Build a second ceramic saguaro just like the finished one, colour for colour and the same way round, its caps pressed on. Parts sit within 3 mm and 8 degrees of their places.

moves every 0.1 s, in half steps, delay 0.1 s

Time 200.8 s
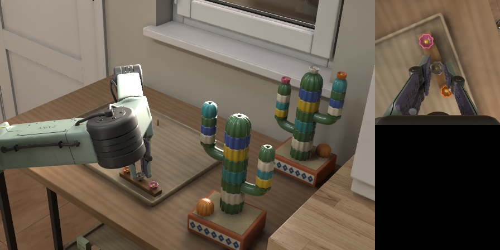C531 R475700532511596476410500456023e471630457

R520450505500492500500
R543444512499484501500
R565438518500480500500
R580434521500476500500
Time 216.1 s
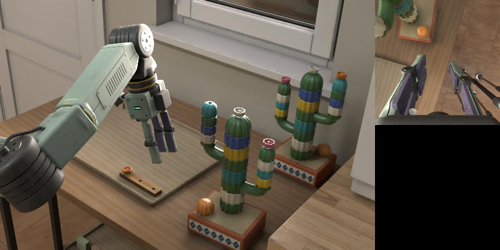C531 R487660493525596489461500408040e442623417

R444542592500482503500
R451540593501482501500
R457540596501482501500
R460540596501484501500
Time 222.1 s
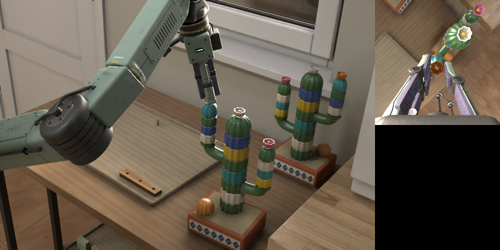C531 R516630505525597502507500400023e457616439

hold
R500500497
R501500496500500500516
hold
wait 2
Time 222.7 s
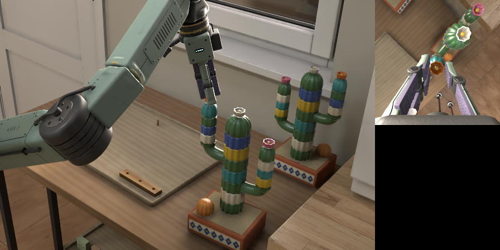C531 R517630504525597502507500400032e457616439

hold
hold
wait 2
R492488509e508504510
R483476522500500500540e511500521
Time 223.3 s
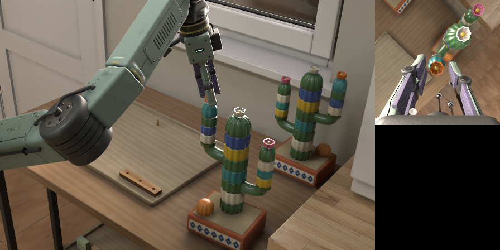C531 R516630505525597501507500400039e458617440

R467474546500500500540e514498529
R454478563500500500540e515488537
R443484578500500500537
R436488585
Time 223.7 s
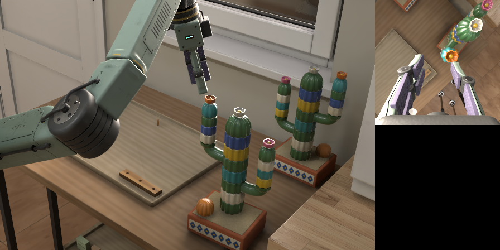C531 R510626513525597502507500400051e460616445

R436492585
R438496581
R448498569
R460498553
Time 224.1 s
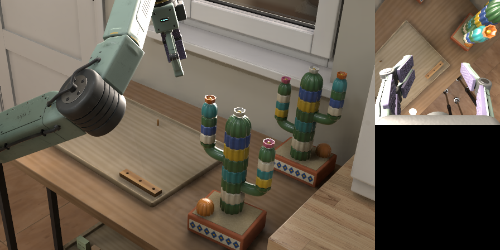C531 R495624533526597501507500400080e462610458

R479500529
hold
R500500500
hold
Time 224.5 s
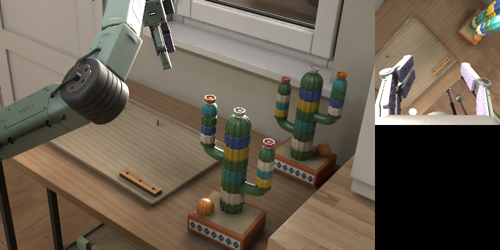C531 R491623538525597502507500400080e462609460

hold
hold
hold
hold
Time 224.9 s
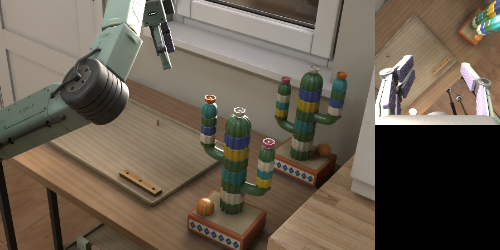C531 R491623538525597502507500400080e462609460

hold
hold
hold
